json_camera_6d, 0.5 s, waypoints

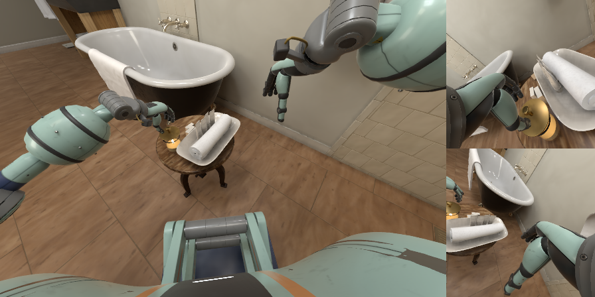R 137 -122 404, 0 64 77, -10 -76 64, 96, tips 15 -12 123, 21 106 124, 4 106 125, -13 107 122. L -233 -97 615, 0 50 87, -40 79 -46, 48, tips 15 -15 124, 21 -78 125, 4 -78 125, -12 -79 122. Camera 1002, 0 -64 -77
{"right": {"position": [0.137, -0.122, 0.404], "rotation": [-0.995, 0.079, -0.067, -0.104, -0.762, 0.640], "gripper": 0.096, "thumb": [0.015, -0.012, 0.123], "index": [0.021, 0.106, 0.124], "middle": [0.004, 0.106, 0.125], "ring": [-0.013, 0.107, 0.122]}, "left": {"position": [-0.233, -0.097, 0.615], "rotation": [0.916, 0.348, -0.197, -0.400, 0.794, -0.457], "gripper": 0.048, "thumb": [0.015, -0.015, 0.124], "index": [0.021, -0.078, 0.125], "middle": [0.004, -0.078, 0.125], "ring": [-0.012, -0.079, 0.122]}}

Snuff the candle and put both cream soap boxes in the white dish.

{"right": {"position": [0.137, -0.122, 0.404], "rotation": [-0.995, 0.079, -0.067, -0.104, -0.762, 0.639], "gripper": 0.096, "thumb": [0.015, -0.012, 0.123], "index": [0.021, 0.106, 0.124], "middle": [0.004, 0.106, 0.125], "ring": [-0.013, 0.107, 0.122]}, "left": {"position": [-0.233, -0.109, 0.600], "rotation": [0.916, 0.349, -0.197, -0.401, 0.794, -0.457], "gripper": 0.050, "thumb": [0.015, -0.014, 0.124], "index": [0.021, -0.079, 0.125], "middle": [0.004, -0.079, 0.125], "ring": [-0.012, -0.080, 0.122]}}
